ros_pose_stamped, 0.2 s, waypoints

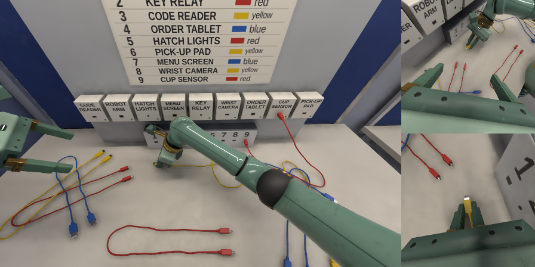R 514 134 20, 7 50 -87, 99 -13 0, 16. L 425 317 215, 29 -57 -77, -89 -45 0, 110. Base. Head -3 44. Camera 170 -4 503, 72 -4 -70, -5 -100 0
right_pose: {position: {x: 0.5142, y: 0.1344, z: 0.0204}, orientation: {x: -0.727, y: -0.636, z: -0.195, w: 0.171}}
right_gripper: {position: 0.0160}
left_pose: {position: {x: 0.4247, y: 0.3166, z: 0.2153}, orientation: {x: 0.802, y: -0.491, z: 0.291, w: 0.177}}
left_gripper: {position: 0.1100}
base: {forward: 0.0000, left: 0.0000, turn_left: 0.000}
head: {pan: -0.053, tilt: 0.769}

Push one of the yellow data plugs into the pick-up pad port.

right_pose: {position: {x: 0.5064, y: 0.1340, z: 0.0329}, orientation: {x: -0.738, y: -0.623, z: -0.197, w: 0.168}}
right_gripper: {position: 0.0000}
left_pose: {position: {x: 0.4243, y: 0.3163, z: 0.2156}, orientation: {x: 0.802, y: -0.491, z: 0.291, w: 0.177}}
base: {forward: 0.0001, left: 0.0000, turn_left: 0.000}
